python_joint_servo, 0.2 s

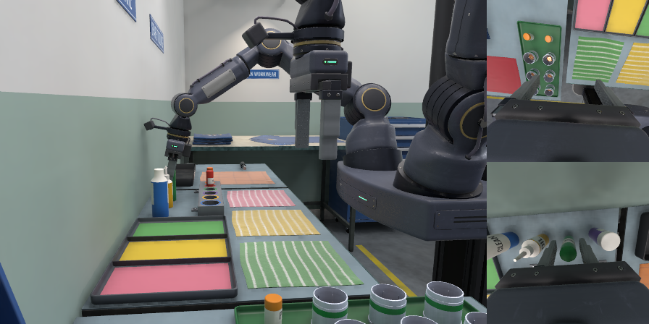R joints 5 55 3 69 -30 45 13, 644 -237 66, 21 0 -98, 1 -100 0, 44. L joints -6 8 -19 106 -19 63 -5, 386 339 233, 0 0 -100, 0 -100 0, 110. Torso joints 531. Base. Camera 539 829 291, -11 -98 -16, -99 11 0
right.servo_j([0.088, 0.964, 0.047, 1.209, -0.521, 0.787, 0.229])
right.gripper.move(0.044)
left.servo_j([-0.097, 0.140, -0.338, 1.843, -0.331, 1.104, -0.096])
left.gripper.move(0.110)
torso.move(0.531)
base.move(0.000, 0.000, 0.000)

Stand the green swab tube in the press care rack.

right.servo_j([0.087, 0.964, 0.047, 1.208, -0.521, 0.787, 0.230])
right.gripper.move(0.040)
